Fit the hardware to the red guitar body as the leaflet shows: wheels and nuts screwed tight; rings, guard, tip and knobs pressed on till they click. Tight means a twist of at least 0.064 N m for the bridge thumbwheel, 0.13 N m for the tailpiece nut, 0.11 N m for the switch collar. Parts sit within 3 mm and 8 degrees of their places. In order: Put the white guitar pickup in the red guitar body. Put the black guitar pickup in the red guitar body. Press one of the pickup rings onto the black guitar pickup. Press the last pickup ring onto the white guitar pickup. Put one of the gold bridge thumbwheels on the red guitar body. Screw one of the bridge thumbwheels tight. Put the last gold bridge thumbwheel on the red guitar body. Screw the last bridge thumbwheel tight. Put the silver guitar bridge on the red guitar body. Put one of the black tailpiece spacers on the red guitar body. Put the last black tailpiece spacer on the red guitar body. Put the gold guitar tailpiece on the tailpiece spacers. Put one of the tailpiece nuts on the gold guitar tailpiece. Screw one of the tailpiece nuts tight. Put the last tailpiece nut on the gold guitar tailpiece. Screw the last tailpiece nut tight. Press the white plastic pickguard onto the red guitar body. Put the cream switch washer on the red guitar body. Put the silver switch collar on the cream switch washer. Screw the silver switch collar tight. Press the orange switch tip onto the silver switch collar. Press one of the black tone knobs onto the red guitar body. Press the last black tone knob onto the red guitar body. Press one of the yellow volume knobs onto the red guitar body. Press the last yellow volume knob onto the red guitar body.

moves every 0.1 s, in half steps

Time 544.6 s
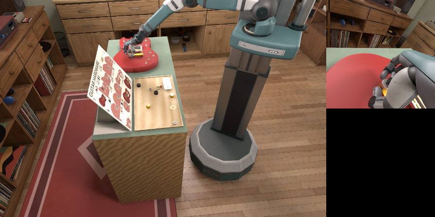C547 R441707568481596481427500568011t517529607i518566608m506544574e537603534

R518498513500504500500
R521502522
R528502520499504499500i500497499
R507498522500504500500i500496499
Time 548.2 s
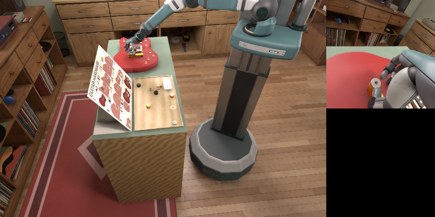C547 R441707573481596481429500570012t517527607i518565607m506544574e538605536

R479500481500496500500t500502499
R475500485
R495498479500496500500
R519500474t500503499
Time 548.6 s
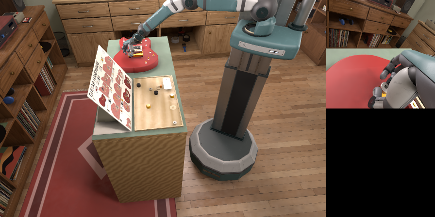C547 R439707569482596480427500569011t517528606i518565608m506544574e537606534

R525498491500500500500t500501500
R518498513500504500500
R522500520500504500500
R528502517500504500500t500499500i500498498
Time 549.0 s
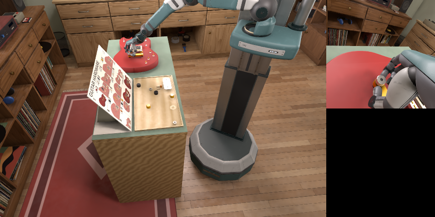C547 R443707571481596481428500570012t517529606i518568609m506544574e538601535

R507500522500504500500
R480500525
R473500508500500500500
R484502485500498500500
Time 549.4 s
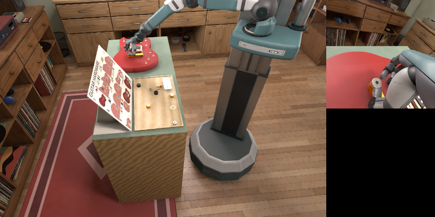C547 R441707573481596481429500570012t516527607i518565607m506544574e538605536

R479498481501496501500
R475498485500496500500t502502499
R494500480t501502499
R520500475500498500500
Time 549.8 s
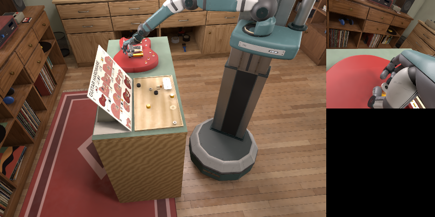C547 R439707569482596480427500569011t518529606i518565607m506544574e537607534

R528498490500500500500i500500501
R520498513500502500500t500499500
R521502522500504500500
R528502520500504500500
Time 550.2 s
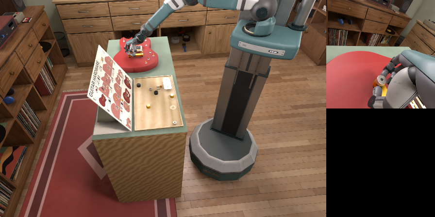C547 R443707571481596481428500570012t518529606i518568609m506544574e538601535

R507500522500504500500i500497498
R481500526
R473502508i500499499
R484500485500498500500
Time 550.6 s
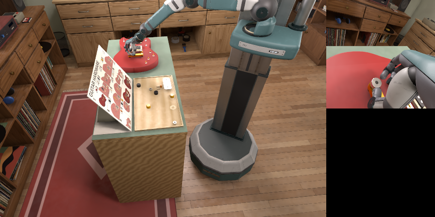C547 R441707573481596481429500570012t517527607i518565607m506544574e538605536

R479496481500496500500t500502500i500500501
R474498484500496500500
R495500479
R520500475500498500500t500502499
